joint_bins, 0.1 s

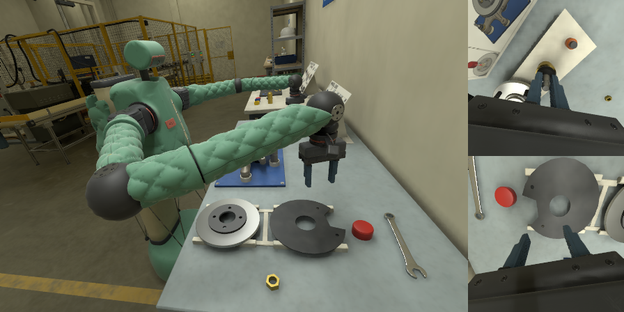R joints 91 58 -82 94 -90 98 -75, 821 -430 165, 1 -1 -100, -94 -34 0, 60. L joints 83 63 -80 100 87 -94 -23, 783 439 91, 0 0 -100, -86 -51 0, 15. Torso joints 547. Base. Camera 729 -973 535, -24 86 -45, 97 21 -12

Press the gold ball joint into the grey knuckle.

128 128 128 128 128 129 128 138 132 128 131 128 131 122 128 1 126 128 128 128
